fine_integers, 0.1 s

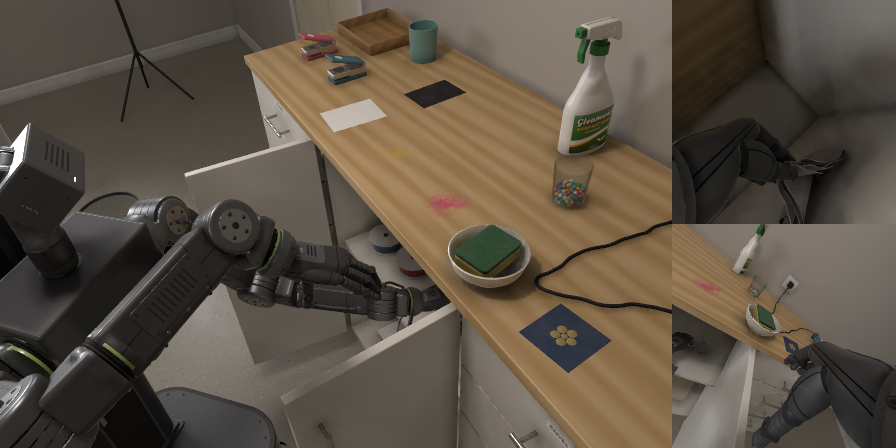R 521 62 983, 16 8 -98, 89 43 17, 81, tips 13 -10 103, 18 89 104, 3 90 105, -11 90 102, -24 88 86. L 631 436 549, 51 32 -80, -68 -42 -60, 1, tips 12 -30 106, 17 -43 106, 3 -44 107, -11 -38 102, -24 -40 92. Camera 773 -417 1562, -35 69 -64, 93 35 -13
52095,6234,98291,16174,25747,2265,8060,1255,-1045,10326,1773,8907,10424,333,8967,10526,-1053,8998,10215,-2365,8789,8573,63065,43608,54890,-22257,12356,-4143,63,1218,-3035,10645,1748,-4310,10572,303,-4406,10663,-1066,-3775,10245,-2363,-4014,9202

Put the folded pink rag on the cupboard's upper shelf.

52097,6243,98292,16174,25745,2269,8060,1252,-1034,10330,1776,8898,10428,330,8961,10529,-1056,8989,10218,-2367,8783,8577,61438,45312,55241,-22244,12357,-4143,38,1347,-4952,10048,1709,-3546,10258,406,-3890,10392,-1065,-3768,10243,-2350,-4087,9199
